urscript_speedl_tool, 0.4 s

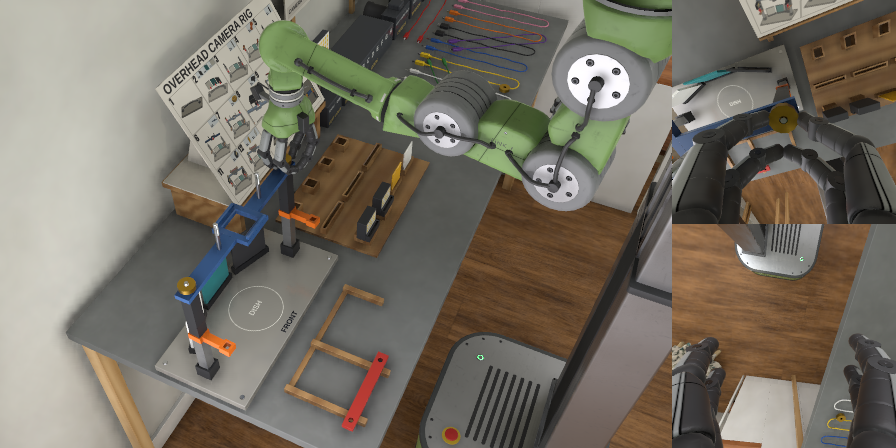R 567 941 1192, 0 100 0, -96 0 26, 126, tips 18 -74 147, 18 74 147, -18 74 147, -18 -74 147. L -81 853 945, 0 100 0, 71 0 70, 24, tips 19 19 147, 18 -21 147, -18 -6 142, -18 6 142. Base. Camera 1133, 0 73 68, 100 0 0

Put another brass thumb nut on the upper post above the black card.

speedl(in_tool([0.000, 0.000, 0.000, 0.00, 0.00, 0.00]), a=5) # right
rq_move(0) # right
set_thumb([0.000, 0.000, 0.000]) # right
set_index([0.000, 0.000, 0.000]) # right
set_middle([0.000, 0.000, 0.000]) # right
set_ring([0.000, 0.000, 0.000]) # right
speedl(in_tool([-0.001, -0.003, -0.001, 0.00, 0.00, 0.17]), a=5) # left
rq_move(192) # left
set_thumb([0.000, 0.018, 0.003]) # left
set_index([0.000, -0.020, 0.004]) # left
set_middle([0.000, -0.018, 0.003]) # left
set_ring([0.000, 0.018, 0.003]) # left
set_base([0.000, 0.000, 0.000])
